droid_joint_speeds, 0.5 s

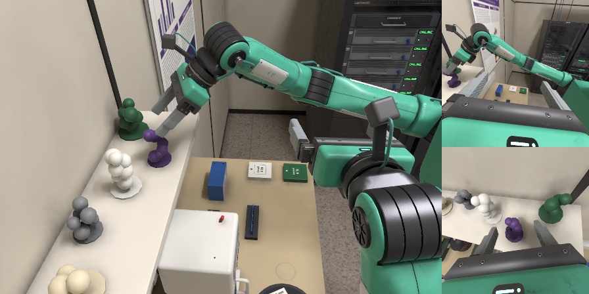R joints 105 3 -56 53 -122 84 25, 806 24 721, 69 26 -68, 35 -94 0, 75. L joints 86 41 -19 102 -61 78 -10, 479 182 829, 16 -97 -20, -98 -14 -11, 110. Torso joints 856. Camera 581 615 1158, 12 -75 -65, -99 -12 -5

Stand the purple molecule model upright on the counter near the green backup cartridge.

[-0.03, -0.15, -0.04, -0.29, -0.03, -0.20, -0.11, 0.32, 0.00, 0.00, 0.00, 0.00, 0.00, 0.00, 0.00, 0.00, 0.000]
